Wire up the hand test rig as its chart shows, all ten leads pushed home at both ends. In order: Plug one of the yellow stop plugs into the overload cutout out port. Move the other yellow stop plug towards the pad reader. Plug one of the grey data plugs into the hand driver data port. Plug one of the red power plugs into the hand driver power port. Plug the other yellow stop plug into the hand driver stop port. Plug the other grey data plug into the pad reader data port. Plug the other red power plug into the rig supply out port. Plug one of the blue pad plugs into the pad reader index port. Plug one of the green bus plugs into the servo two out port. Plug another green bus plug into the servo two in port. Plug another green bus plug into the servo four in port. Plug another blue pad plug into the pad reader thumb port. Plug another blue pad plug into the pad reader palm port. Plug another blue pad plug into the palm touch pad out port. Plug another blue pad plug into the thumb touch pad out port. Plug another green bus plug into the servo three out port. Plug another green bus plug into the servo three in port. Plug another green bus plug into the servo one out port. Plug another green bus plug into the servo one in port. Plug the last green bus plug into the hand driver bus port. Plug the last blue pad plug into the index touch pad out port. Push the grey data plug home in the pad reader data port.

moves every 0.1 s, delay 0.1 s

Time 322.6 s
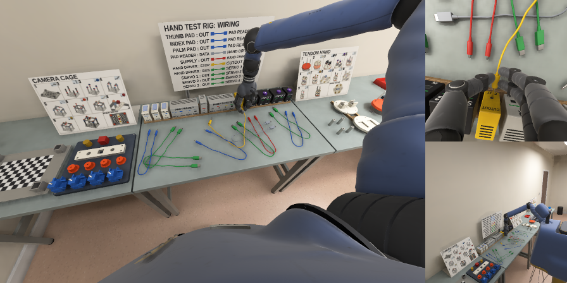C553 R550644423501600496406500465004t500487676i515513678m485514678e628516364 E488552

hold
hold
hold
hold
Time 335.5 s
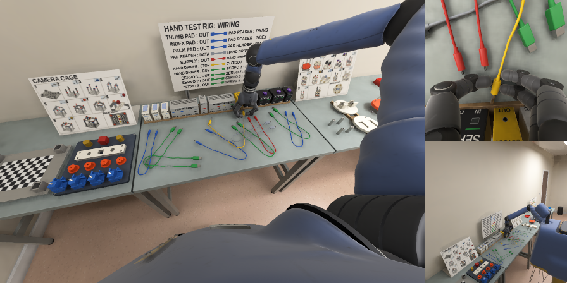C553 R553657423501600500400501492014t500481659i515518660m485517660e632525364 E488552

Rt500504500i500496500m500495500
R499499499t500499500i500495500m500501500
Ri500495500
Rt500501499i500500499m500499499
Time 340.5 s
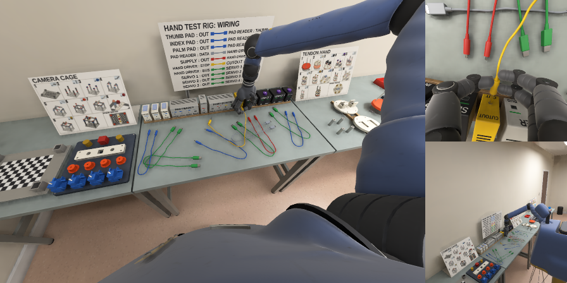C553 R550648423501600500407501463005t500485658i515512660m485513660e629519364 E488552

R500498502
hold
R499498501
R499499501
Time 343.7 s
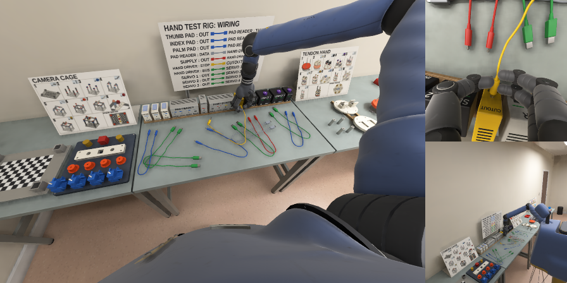C553 R549648428501600499407501463005t500485658i515512660m485513660e627519366 E488552

R499498500
hold
R498498501
R498498502
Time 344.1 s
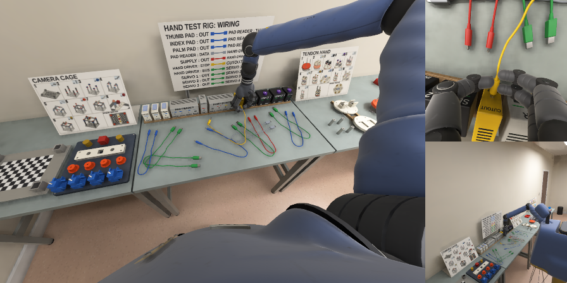C553 R549648428501600499407501463005t500485658i515512660m485513660e626519366 E488552

R498498503
R498498504
R498498504
R498498504
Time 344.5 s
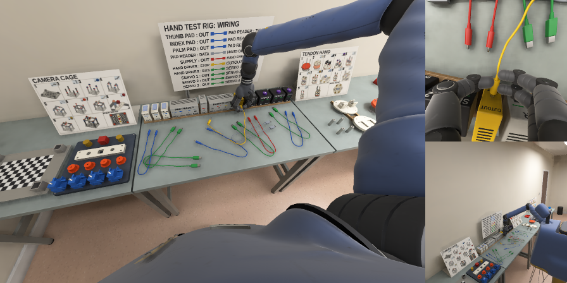C553 R549648428501600499407501462005t500485658i515512660m485513660e626520366 E488552

R498498504
R498497504
R498497503
R498497503
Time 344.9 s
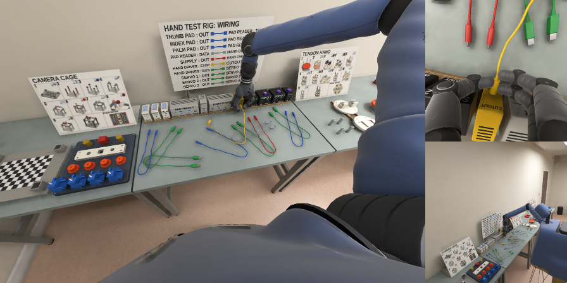C553 R549648429502600499407501462005t500485658i515512660m485513660e625520367 E488552

R498498503
R498498503
hold
R498498502
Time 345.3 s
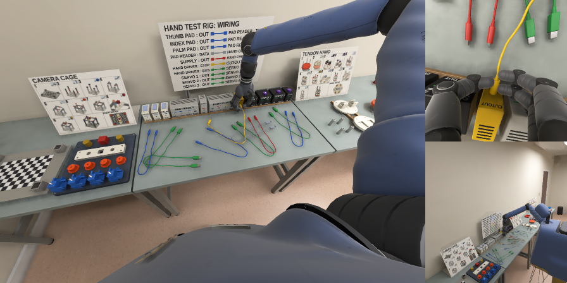C553 R549648430502600499407501462005t500485658i515512660m485513660e625520367 E488552

hold
hold
hold
hold
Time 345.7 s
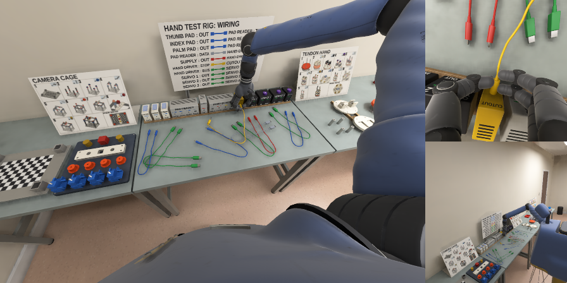C553 R549649431502600499407501462005t500485658i515512660m485513660e625520367 E488552

hold
R499498500
R500498498t500505497i500496497m500495497
Rt500494500i500507499m500507499
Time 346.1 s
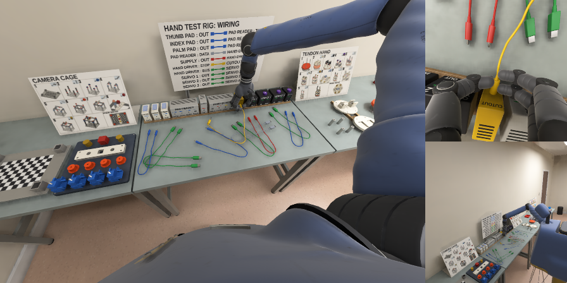C553 R549649430501600500407501462005t500485658i515512660m485513660e625520367 E488552

Rt500489502i500511500m500511500
R499498498t500489502i500512500m500512500
Rt500493500i500507500m500507500
Rt500498499i500503500
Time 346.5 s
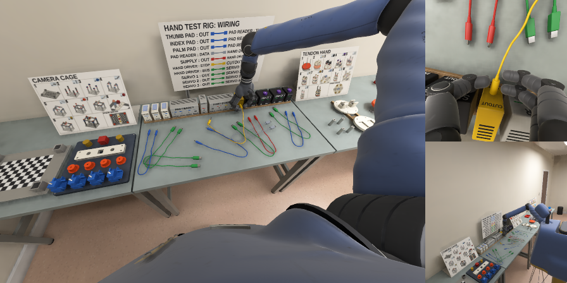C553 R549648430501600499407501462024t500476659i515522660m485522660e625520367 E488552

hold
hold
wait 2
R500497498
R500493497
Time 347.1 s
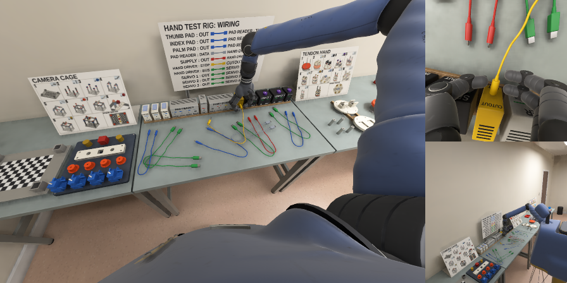C553 R549648430501600499407501462029t500474658i515525660m485525660e625520367 E488552

R499488496
R498480493500501500500
R494475490500502500500t500497500i500504500m500504500
R482478485500506500500t500496500e495490500
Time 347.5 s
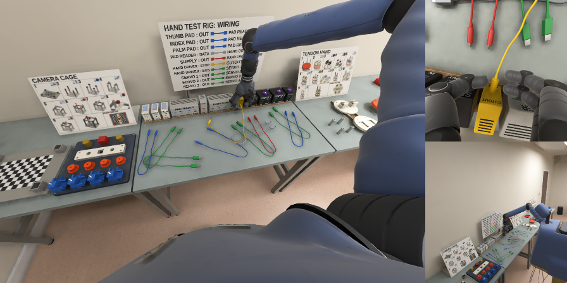C553 R549644428501600500407501463029t500474658i515525660m485525660e627518365 E488552

R470485482500510500500
R462492481500512500500t500494500i500506500m500506500
R460495480500513500500t500497500i500503500m500503500e481502511
R459495479500514500500t500493504i500508505m500508505
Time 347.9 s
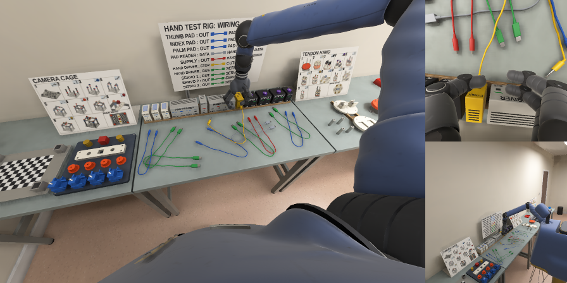C553 R537637422501600500403501476038t500469658i515529660m485530660e623515367 E488552

R459493480500514501500t500498501i500503500m500502500e478500510
R459493480500513501500t500495505i500510510m500509510
R461492481500513501500t500496505i500505506m500505506
R464492482500512501500t500490514i500508512m500508512
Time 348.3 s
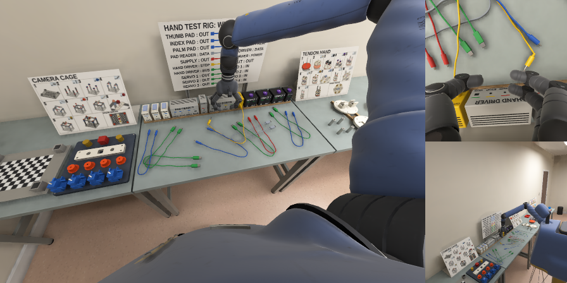C553 R520635413501600500400501497050t500464661i515537664m485536664e613513371 E488552

R469494485500510501500t500496506i500501502m500502502e481499507
R478496489500507501500t500495508i500505507m500505507
R487497493500504500500t500497504
R494498496499502500500
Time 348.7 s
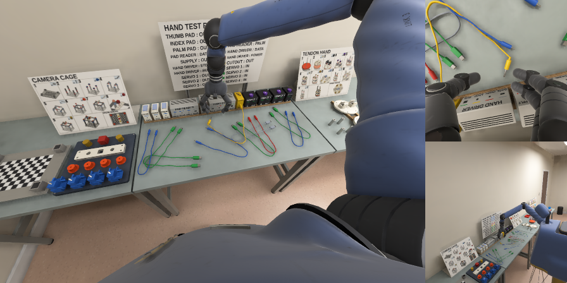C553 R506633407500600501401500513068t500455674i515545675m485545675e604513374 E488552

hold
Rt500499501
hold
hold
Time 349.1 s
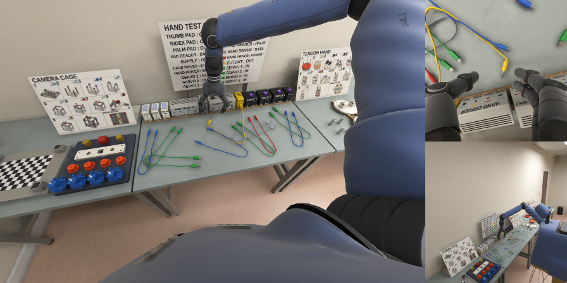C553 R505632406500600500401500514072t500452677i515547678m485547678e603513374 E488552

Rt500494502i500506502m500506502
Rt500481504i500519504m500519504
Rt500464501i500534502m500534502
Rt500468499i500534499m500534499
Rt500478496i500520497m500520497
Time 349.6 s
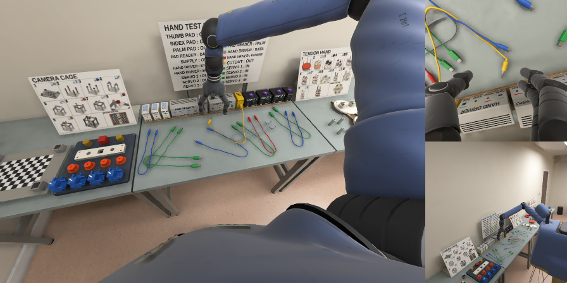C553 R505632406500600500401500514113t500431681i515567682m485566682e603513374 E488552

Rt500490497i500511497m500511497
Rt500495498
Rm500504499
Rt500501500i500501500m500501500
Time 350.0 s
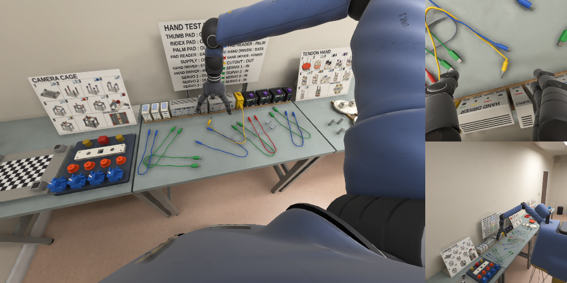C553 R505632406500600500401500514152t500409677i515589678m485589678e603513374 E488552

R499500498t500504502i500497501m500497501
R498501498t500504500i500497500m500497500
R497503498t500504500i500491500m500494500
R496505498t500506499m500493499
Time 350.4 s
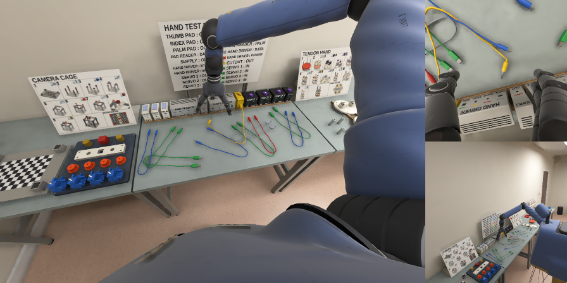C553 R505633406500600500401500514152t500412678i515588679m485588679e603513375 E488552

R495507497501500500500t500510499i500490499m500489499
R494507496t500509499i500490499m500489499
R495507496t500508500i500489500m500489500
R495508496t500506500i500488500m500488500
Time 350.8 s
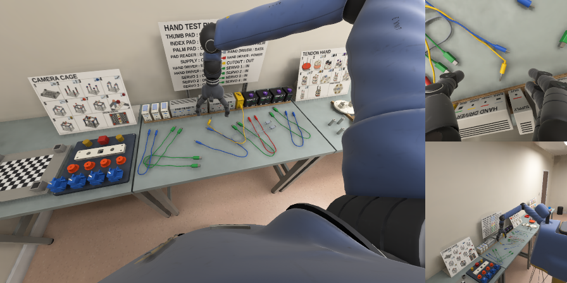C553 R503636405500600501401500514130t500422677i515575678m485575678e601515376 E488552

R495508496t500506500i500488500m500487500
R495507497t500507500i500489500m500488500
R495507497t500508500i500488500m500488500
R495507497t500508500i500488500m500488500
